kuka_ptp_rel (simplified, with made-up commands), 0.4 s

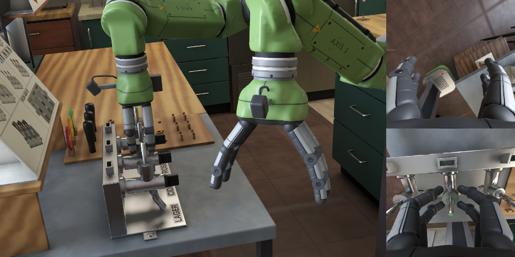R joints -26 29 37 35 136 125 -106, 586 43 123, 0 0 -100, -4 -100 0, 26, tips 18 -21 146, 18 21 146, -18 21 146, -18 -21 146. L joints 21 -24 63 86 108 154 -123, 422 360 168, 11 16 -98, 84 -54 0, 126, tips 18 74 147, 18 -74 147, -18 -74 147, -18 74 147. Torso joints 810. Base. Camera 607 924 501, -13 -92 -38, -98 17 -7

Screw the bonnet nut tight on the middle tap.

R: PTP_REL {A1 -0.01, A2 -1.07, A3 5.32, A4 -6.42, A5 2.05, A6 -3.47, A7 -44.01}
R: GRIP(19.4)
R: SET_thumb({thumb_x 0.0, thumb_y 2.5, thumb_z 0.0})
R: SET_index({index_x 0.0, index_y -3.9, index_z 0.0})
R: SET_middle({middle_x 0.0, middle_y -4.9, middle_z 0.2})
R: SET_ring({ring_x 0.0, ring_y 2.3, ring_z 0.0})
